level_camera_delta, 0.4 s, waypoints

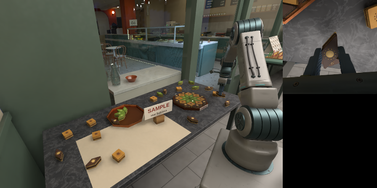R 559 467 911, 0 100 0, 64 0 77, 30. Base. Camera 1415, -3 44 90, 100 6 0

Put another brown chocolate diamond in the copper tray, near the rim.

R354492477500507500496 B500500500
